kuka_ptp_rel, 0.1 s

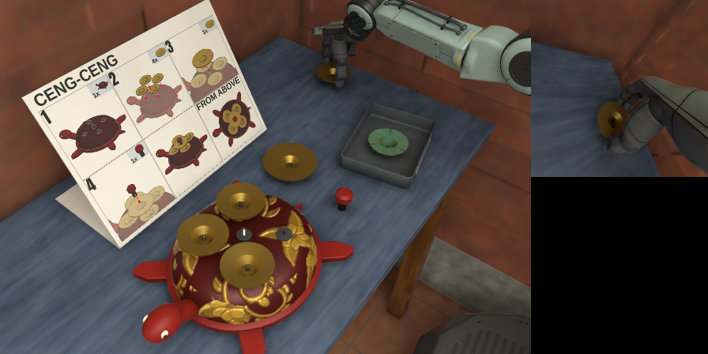R joints 15 28 62 -25 -60 43, 718 -233 31, 1 -1 -100, 62 -78 1, 74, tips 19 9 149, 31 103 150, 8 101 150, -14 50 69. Torso joints 747. Camera 298 768 741, 37 -60 -71, -85 -53 0

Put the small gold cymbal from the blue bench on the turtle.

PTP_REL {A1 -0.44, A2 -0.78, A3 2.72, A4 0.21, A5 -1.92, A6 -0.46}
GRIP(59.4)
SET_ring({ring_x 0.0, ring_y 1.9, ring_z -1.5})
